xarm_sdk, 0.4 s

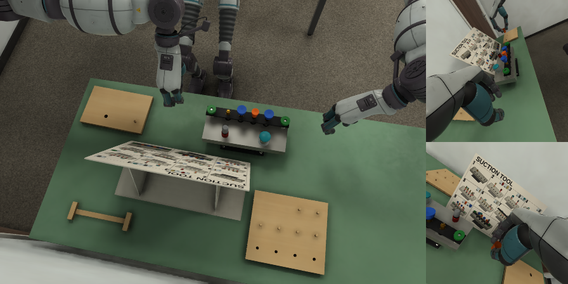R 626 52 973, 0 0 -100, 100 0 0, 11, tips 22 40 153, 34 69 155, 9 72 154. L 630 542 956, 0 0 -100, -42 91 0, 29, tips 21 -33 153, 33 -82 155, 9 -83 154. Base. Camera 1054 271 1772, -35 -10 -93, -19 98 -3
right.set_servo_cartesian([626.2, 51.6, 973.2, -180.0, 0.0, 89.9])
right.set_gripper_position(76)
right.move_thumb(21.5, 39.6, 152.8)
right.move_index(34.0, 69.3, 154.6)
right.move_middle(9.2, 72.2, 154.3)
left.set_servo_cartesian([630.1, 541.8, 955.6, 179.8, 0.1, -155.4])
left.set_gripper_position(207)
left.move_thumb(21.4, -33.4, 152.9)
left.move_index(33.4, -82.5, 154.9)
left.move_middle(8.8, -83.0, 154.2)
base.move(0.0, 0.0, 0.0)

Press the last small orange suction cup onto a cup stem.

right.set_servo_cartesian([626.9, 131.2, 976.6, -180.2, -0.1, 90.0])
right.set_gripper_position(0)
right.move_thumb(22.5, 52.8, 149.0)
right.move_index(32.7, 63.8, 152.6)
right.move_middle(8.7, 65.2, 151.2)
left.set_servo_cartesian([630.7, 542.3, 955.8, 179.9, 0.1, -155.3])
left.set_gripper_position(205)
left.move_thumb(21.6, -33.4, 152.9)
